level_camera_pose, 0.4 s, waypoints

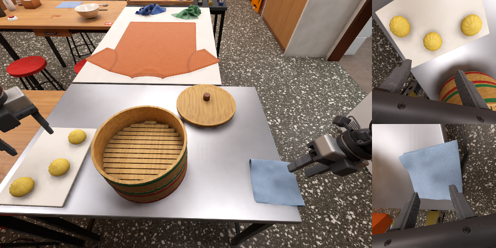R 312 450 214, -38 93 3, 92 38 -7, 50. L -384 362 254, 0 100 -1, 66 0 75, 74. Base. Head 2 50. Camera 1323, 0 77 64, 100 0 0
R578613304462593503592538493050 L404590313500600499566500575074 B500500500 E500500

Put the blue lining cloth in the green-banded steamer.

R587615303441581504581559495056
